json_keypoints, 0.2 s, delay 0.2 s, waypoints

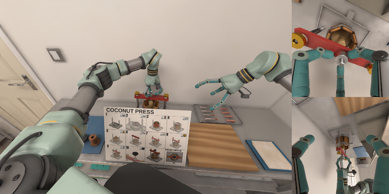R 629 -64 284, 0 56 -83, -86 42 28, 130, tips 0 -73 147, 63 36 147, -63 36 147. L 611 242 199, 0 0 -100, -96 29 0, 35, tips 0 26 132, 22 -13 132, -22 -12 133. Base. Head 26 40. Camera 105 38 639, 68 33 -65, 44 -90 0
{"right": {"points": [629.7, -131.1, 383.7, 694.1, -95.1, 263.1, 564.8, -32.9, 305.3], "thumb": [0.0, -73.0, 146.7], "index": [62.7, 36.3, 147.1], "middle": [-63.3, 36.3, 146.9]}, "left": {"points": [611.3, 241.8, 318.7, 585.0, 250.0, 198.7, 637.4, 233.8, 198.7], "thumb": [0.0, 26.0, 132.3], "index": [21.8, -12.6, 132.4], "middle": [-21.9, -12.4, 132.6]}, "base": [0.0, 0.0, 0.000], "head": [0.451, 0.700]}

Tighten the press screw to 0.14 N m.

{"right": {"points": [630.0, -131.1, 383.2, 694.7, -94.1, 263.1, 565.0, -33.1, 304.8], "thumb": [0.0, -73.3, 146.0], "index": [62.5, 36.5, 146.7], "middle": [-62.7, 36.6, 146.8]}, "left": {"points": [606.2, 241.6, 318.7, 588.5, 254.0, 198.7, 624.9, 229.9, 198.7], "thumb": [0.0, 24.2, 132.6], "index": [15.3, -8.3, 132.5], "middle": [-14.4, -9.1, 132.7]}, "base": [0.2, -0.2, 0.000], "head": [0.440, 0.700]}
